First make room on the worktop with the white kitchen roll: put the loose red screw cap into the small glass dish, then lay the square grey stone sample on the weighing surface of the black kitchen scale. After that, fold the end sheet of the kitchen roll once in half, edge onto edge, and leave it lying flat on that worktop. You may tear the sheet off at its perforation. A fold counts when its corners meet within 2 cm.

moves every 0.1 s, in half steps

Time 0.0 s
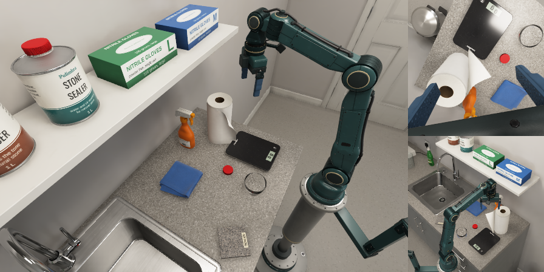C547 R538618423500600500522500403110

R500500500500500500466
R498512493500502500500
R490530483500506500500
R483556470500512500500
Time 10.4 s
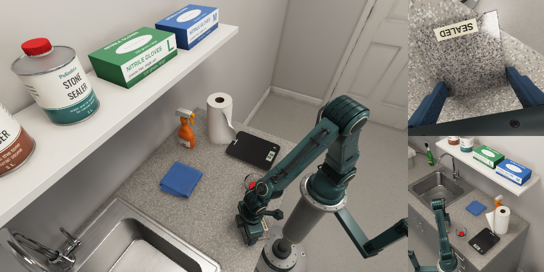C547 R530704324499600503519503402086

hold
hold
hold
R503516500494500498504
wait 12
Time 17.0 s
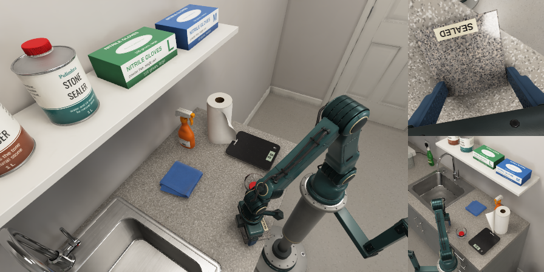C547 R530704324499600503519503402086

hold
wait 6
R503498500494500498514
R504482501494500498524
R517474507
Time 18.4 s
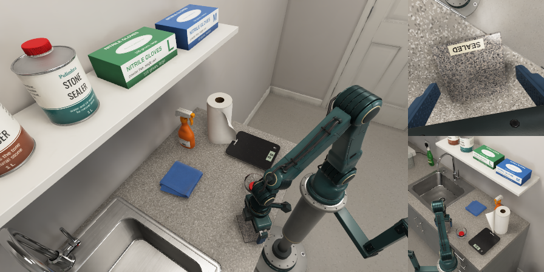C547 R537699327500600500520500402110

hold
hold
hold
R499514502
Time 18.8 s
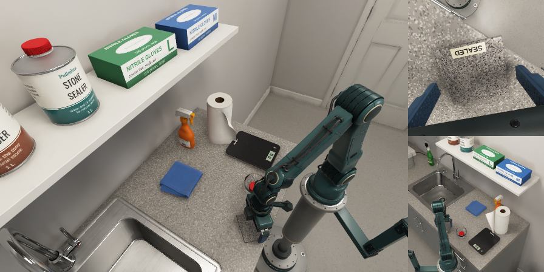C547 R537699327500600500520500402110

R500528503
R500536503
R499534502
R499520502
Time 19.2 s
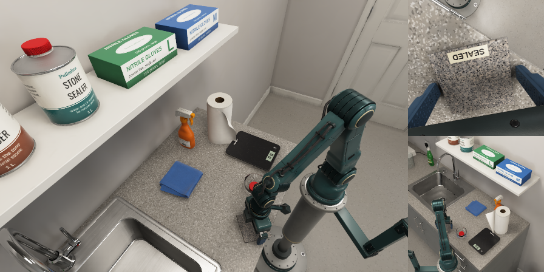C547 R537706328500600500520500402110

R500510500
hold
R500500500500502500470
hold
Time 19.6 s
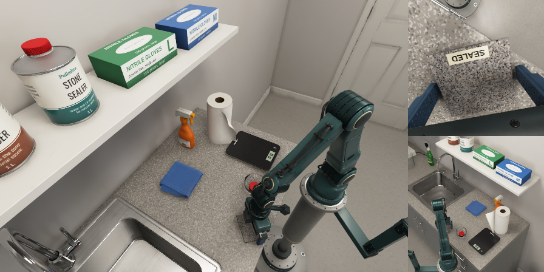C547 R537706328500600500520500402110

hold
hold
hold
hold
hold
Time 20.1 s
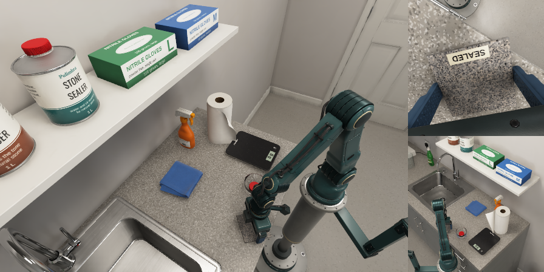C547 R537706328500600500519500402099

hold
R500486500
R500470500
R498440499
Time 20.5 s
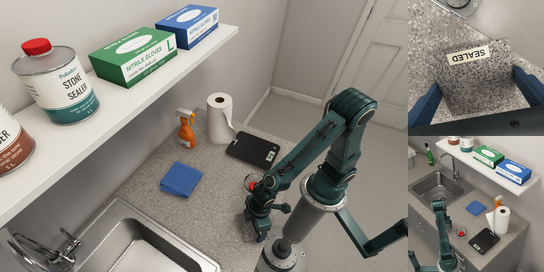C547 R537703328500600500519500402099

R499418504
R497408530500506500500
R495420564500514500500
R494450595500524500500
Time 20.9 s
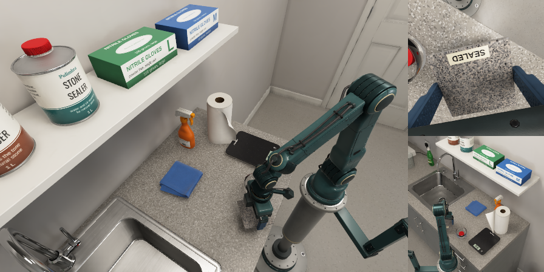C547 R537687335500600500514500401099

R494478612500530500500
R495494621500532500500
R496498624502532501500
R500500624502532501500
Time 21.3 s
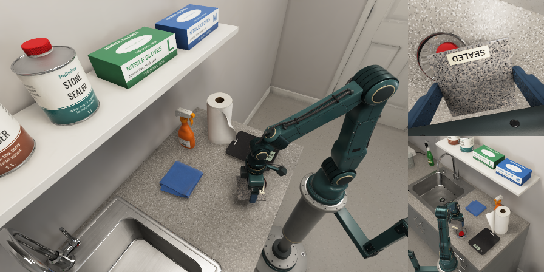C547 R536686358500600500493499400099

R506504624501532498500
R513504624501532498500
R518504623501532498500
R525506621502534501500
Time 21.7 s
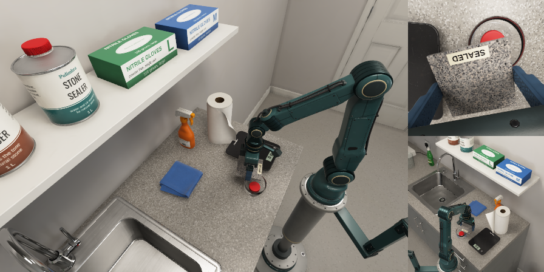C547 R539686382500600499472499404099

R530506621502536501500
R531510620502536501500
R529514619501534498500
R525526608501526498500
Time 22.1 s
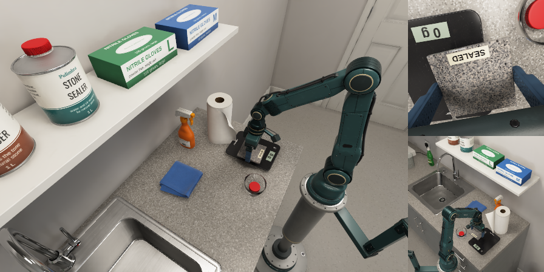C547 R546689404500600499451500413099

R520540594501516498500
R512548574
R507550555
R503544530502500501500
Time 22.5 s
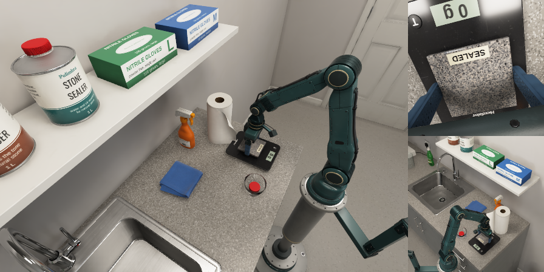C547 R548698417500600500447500415099

R500534513
R500520503
hold
hold
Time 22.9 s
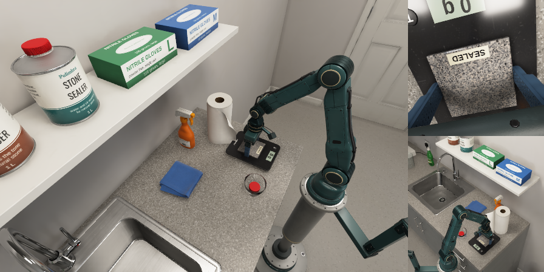C547 R548701418500600500447500415099

hold
R498500499500500500514
hold
hold
hold
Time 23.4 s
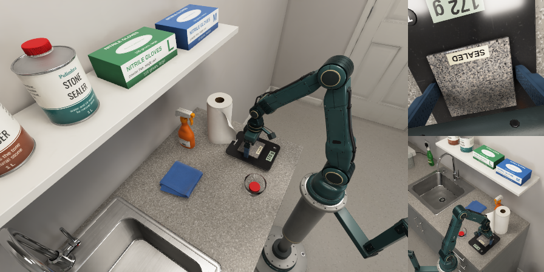C547 R548701418500600500447500415110

hold
hold
R502476501
R498452503500500500460
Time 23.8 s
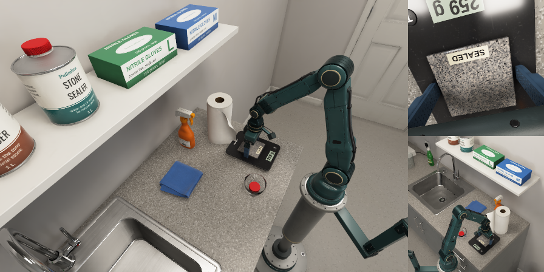C547 R548701418500600500447500415110

R485428514503498502460
R471428523505492506460
R465448527519480519500
R468478526530468530460
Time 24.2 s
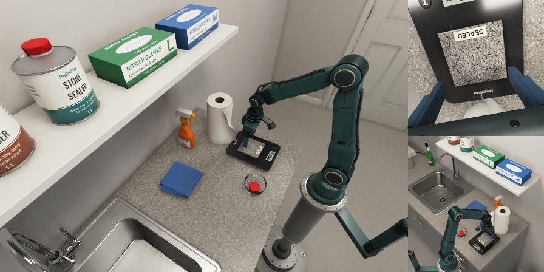C547 R544688422495600505452502413079

R473498523540460537460
R473502520541458538474
R474502518539460539500
R475500517537464537500
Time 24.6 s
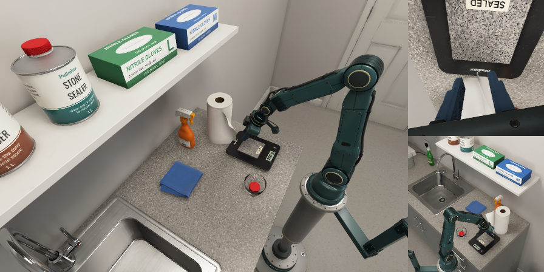C547 R539688426467591525474517405034

R480500513529472529500
R487498508520480520500
R492500504512490511500
hold
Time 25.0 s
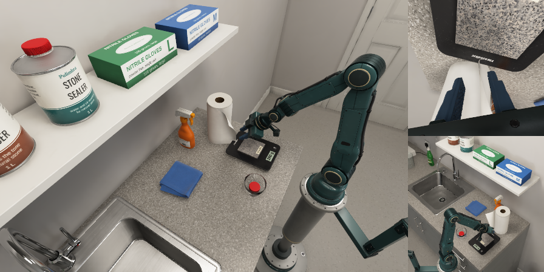C547 R536688428450581533485529406034

hold
hold
R498514503
R495530506
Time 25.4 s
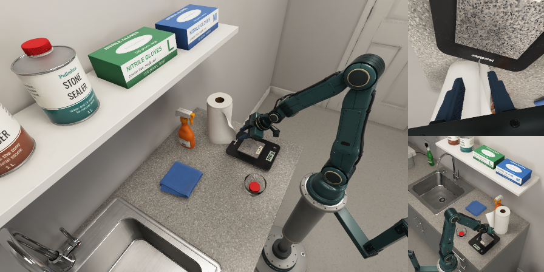C547 R536688428450580533484529406034

R491542508
R488544509500498500500
R481538509
R477530508
